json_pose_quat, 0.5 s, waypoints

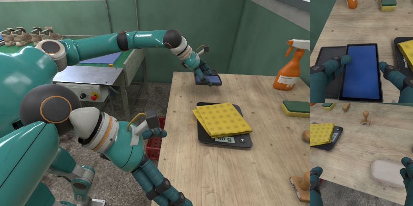R 589 -149 152, 67 21 -71, 31 -95 1, 126, tips 0 -84 140, 12 82 142, -12 82 142. L 709 346 84, 68 12 -73, 5 -99 -12, 59, tips 0 42 145, 12 -26 145, -12 -42 147. Camera 601 -351 464, -15 78 -61, 99 16 -3
{"right": {"position": [0.589, -0.149, 0.152], "rotation": [0.056, -0.913, -0.144, -0.378], "gripper": 0.126, "thumb": [0.000, -0.084, 0.140], "index": [0.012, 0.082, 0.142], "middle": [-0.012, 0.082, 0.142]}, "left": {"position": [0.709, 0.346, 0.084], "rotation": [0.065, -0.929, 0.000, -0.365], "gripper": 0.059, "thumb": [0.000, 0.042, 0.145], "index": [0.012, -0.026, 0.145], "middle": [-0.012, -0.042, 0.147]}}

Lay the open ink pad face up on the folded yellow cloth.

{"right": {"position": [0.590, -0.149, 0.151], "rotation": [0.051, -0.913, -0.143, -0.378], "thumb": [0.000, -0.085, 0.140], "middle": [-0.012, 0.083, 0.141]}, "left": {"position": [0.730, 0.243, 0.091], "rotation": [0.089, -0.927, -0.053, -0.360], "gripper": 0.046, "thumb": [0.000, 0.037, 0.145], "index": [0.012, -0.029, 0.146], "middle": [-0.012, -0.031, 0.146]}}
